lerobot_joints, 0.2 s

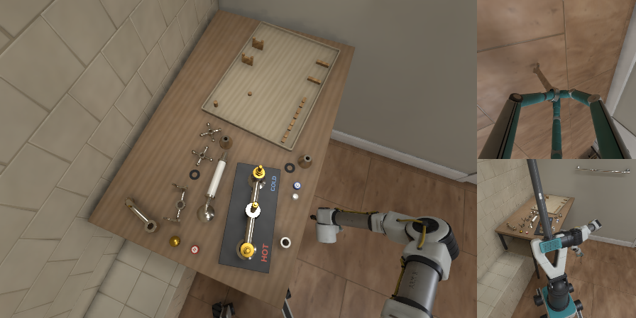R joints 97 62 -126 95 -144 62 -29, 461 -530 229, 8 -52 -85, 13 -84 53, 0, tips 0 -4 199, 4 3 200, -4 3 199. Torso joints 19. Base. Camera 505 -25 1442, 34 -10 -93, -30 -95 0
{"j1.pos": 97.1, "j2.pos": 62.0, "j3.pos": -126.0, "j4.pos": 95.2, "j5.pos": -144.5, "j6.pos": 61.6, "j7.pos": -28.6, "grip.pos": 0, "thumb_x.pos": 0.0, "thumb_y.pos": -4.3, "thumb_z.pos": 199.4, "index_x.pos": 4.2, "index_y.pos": 3.0, "index_z.pos": 199.8, "middle_x.pos": -4.4, "middle_y.pos": 2.8, "middle_z.pos": 199.5, "t1.pos": 18.7, "forward.pos": 0.0, "left.pos": 0.0, "turn_left.pos": 0.0}

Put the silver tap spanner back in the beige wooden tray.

{"j1.pos": 101.1, "j2.pos": 66.9, "j3.pos": -123.2, "j4.pos": 99.5, "j5.pos": -135.0, "j6.pos": 63.0, "j7.pos": -29.9, "grip.pos": 8, "thumb_x.pos": 0.0, "thumb_y.pos": 10.2, "thumb_z.pos": 193.9, "index_x.pos": -13.8, "index_y.pos": -8.1, "index_z.pos": 191.2, "middle_x.pos": 12.6, "middle_y.pos": -7.5, "middle_z.pos": 191.4, "t1.pos": 18.8, "forward.pos": 0.0, "left.pos": 0.1, "turn_left.pos": 0.0}
